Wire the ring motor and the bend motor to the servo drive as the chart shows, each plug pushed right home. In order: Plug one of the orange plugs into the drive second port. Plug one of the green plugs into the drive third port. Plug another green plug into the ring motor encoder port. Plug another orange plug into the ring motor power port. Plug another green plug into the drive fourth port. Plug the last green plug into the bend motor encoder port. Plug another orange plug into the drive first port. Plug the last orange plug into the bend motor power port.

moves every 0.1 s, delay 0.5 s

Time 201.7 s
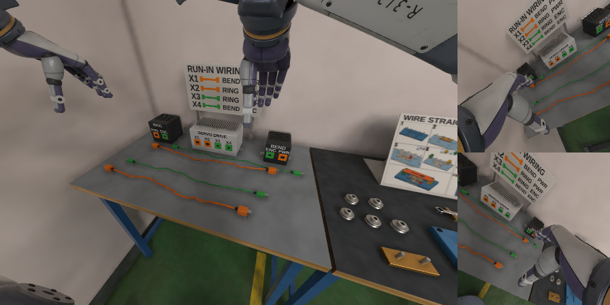C536 R513529329500600500528500596096t515488623i521606624m504606625r487607622l472604602e581509284 L411529348500600500472500404096t515512623i521394624m504394625r487393622l472396602e369535274 E516536

hold
Rm500498500
Ri498500500m500481499r500489501l500498501
Ri496500500m500456485r500458494l502476507
Ri495500500m502445462r502437467l506446496
Rm502460457r503450448l507439468
Ri498500500m502483470l505462455
Rl501489465
Rm500499494l500500486
Rm500500495r500500498l501500496
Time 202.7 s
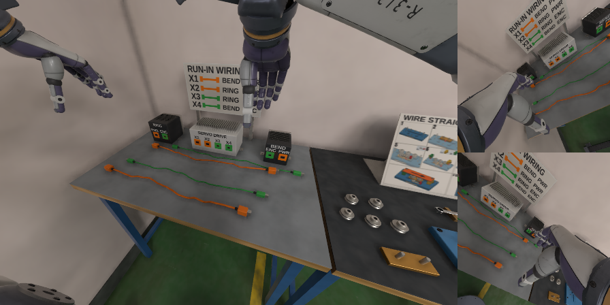C536 R513529329500600500528500596085t515488623i518605624m504571617r487576620l473588608e581509284 L411529348500600500472500404096t515512623i521394624m504394625r487393622l472396602e369535274 E516536

Rr500501496l500501497 Lm500502500
Li498500500m500519499r500511501l500502501
Rr500501497l500501498 Li496500500m500544485r500542494l502524507
Li495500500m502555462r502563467l506554496
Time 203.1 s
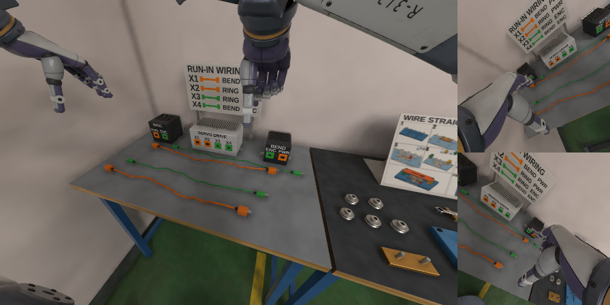C536 R513529329500600500528500596072t515488623i515605624m506543579r490539571l478538564e581509284 L411529348500600500472500404096t515512623i521394624m504394625r487393622l472396602e369535274 E516536

Lm502540457r503550448l507561468
Li498500500m502517470l505538455
Ll501511465
Lm500501494l500500486
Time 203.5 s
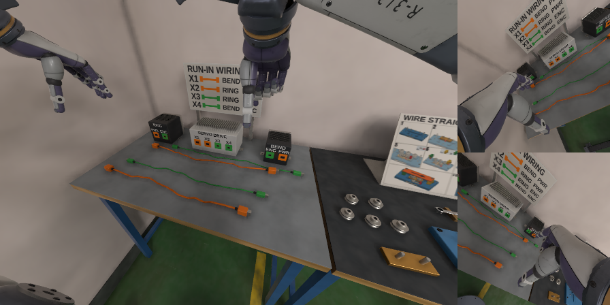C536 R513529329500600500528500596072t515488623i515606624m506543574r490540567l478539560e581509284 L411529348500600500472500404096t515512623i520394624m504407625r487401622l472398603e369535274 E516536

Lm500500495r500500498l501500496
Lr500499496l501499497
L498503502500499498500r500500498l501500498
L495507505500497496500r500500498l500499499
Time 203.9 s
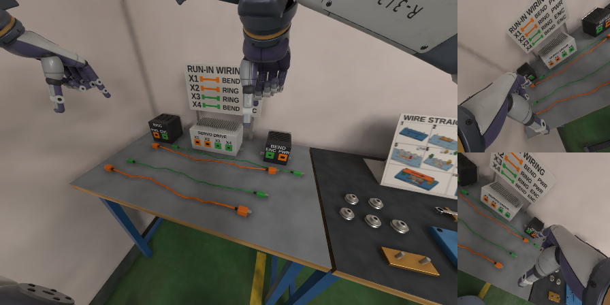C536 R513529329500600500528500596072t515488623i515606624m506543574r490540566l479539560e581509284 L411529348500600500472500404072t515512623i516395624m506456580r490460572l479463570e369535274 E516536

L492512510500494493500r500500498l500499499
L490517514500492491500r500500499e496519501
L490523518500491488500
L491529522500490486500
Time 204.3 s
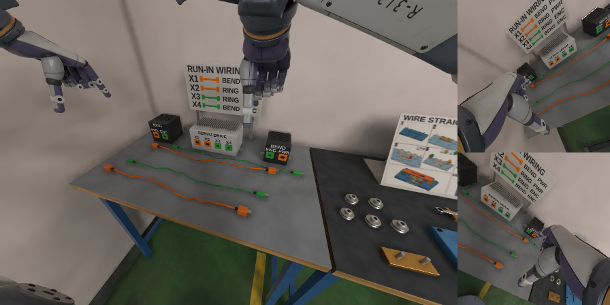C536 R513529329500600500528500596072t515488623i515606624m506543574r490540566l479539560e581509284 L411529348500600500472500404072t515512623i515394624m506457574r490460568l479462561e369535274 E516536

L495534526500489484500
Re499500500 L501539531500489482500e501541510
L509543535499489481500e505544515
L521543538499490481500e511546522
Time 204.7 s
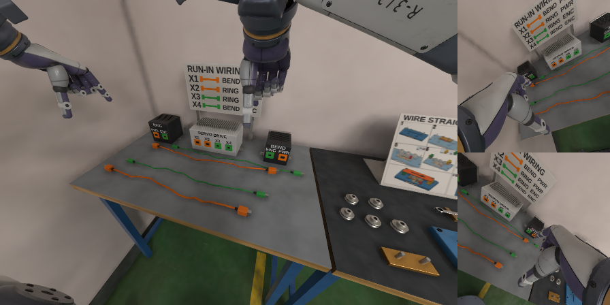C536 R513529329500600500528500596072t515488623i515606624m506543574r490540566l479539560e581509284 L408535353511599500481502402072t515512623i515394624m506457574r490460566l479461560e368541275 E516536

L534544541498492480500e517547528
L549542543498494480500e523545533
L563538543498496482500
L578534539498498484500
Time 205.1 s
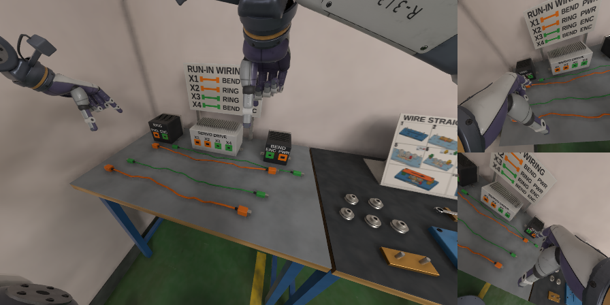C536 R513529329500600500528500596072t515488623i515606624m506543574r490540566l479539560e582509284 L408549364534594503497505400072t515512623i515394624m506457574r490460567l479461560e367555278 E516536

L588529533498500487500e539528540
L594527526498501490500e540520538
L596525519499503494500e541513536
L595525511499504498500e542509534
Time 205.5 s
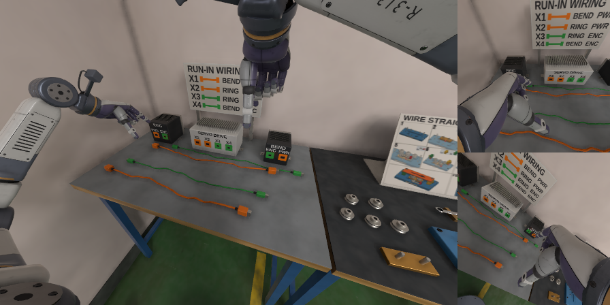C536 R513529329500600500528500596072t515488623i515606624m506543574r490540566l479539560e582509284 L424566380558582505508501400072t515512623i515394624m506457574r490460567l479461560e373573288 E516536

L590524503500504501500e541504530
L585524496501504503500e539501527
L582522491503505505500e538498524
L576519488504506505500e537495522
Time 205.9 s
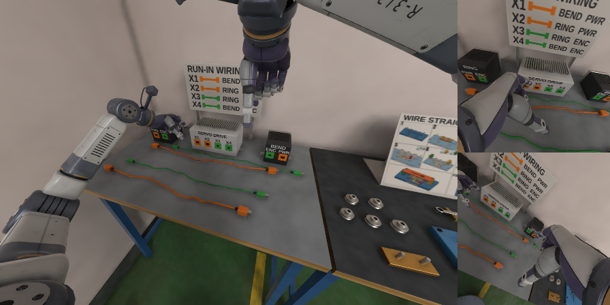C536 R513529329500600500528500596072t515488623i515606624m506543574r490540566l479539560e581509284 L460577393570571502507496400072t515512623i515394624m506457574r490460567l479461560e389585305 E516536

L569515485505506505500e534493518
L563514482506506505500e532492516
L555511482507505505500e529491513
L546510483506505504500e525492511
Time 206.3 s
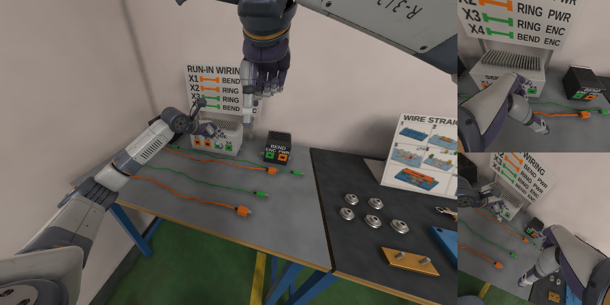C536 R513529329500600500528500596072t515488623i515606624m506543574r490540566l479539560e581509284 L497587394569572497500496400072t515512623i515394624m506457574r490460567l479461560e406587318 E516536

L538508484505505503500e521492509
L530507487504504503500e517493507
L522503490504503502500
L515503493503502501500e509496503
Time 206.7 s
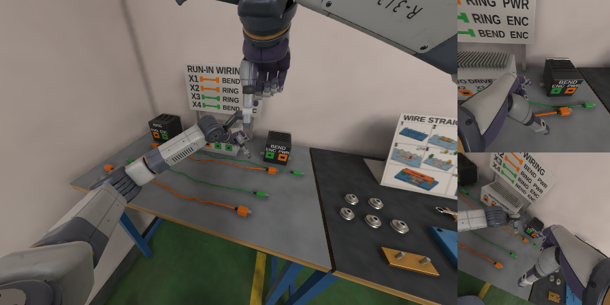C536 R513529329500600500528500596072t515488623i515606624m506543574r490540566l479539560e581509284 L524593387563578497492503400072t515512623i515394624m506457574r490460567l479461560e420585326 E516536

L508502496
hold
hold
L501504500t500497501i500503501
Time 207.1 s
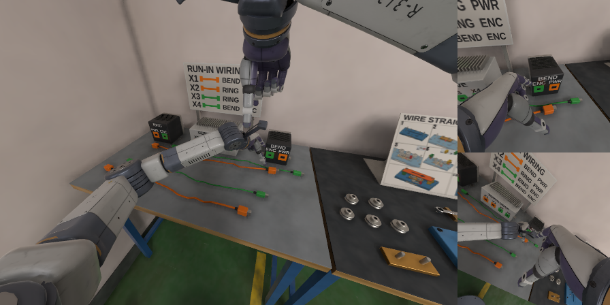C536 R513529329500600500528500596072t515488623i515606624m506543574r490540566l479539560e581509284 L539596381559581499485510402072t515512623i515394624m506457574r490460567l479461560e429581330 E516536

L503508501t500490502i500510502
L504512502t500489501i500511501
L505513503t500487500i500511500
L505514503t500490500i500510500
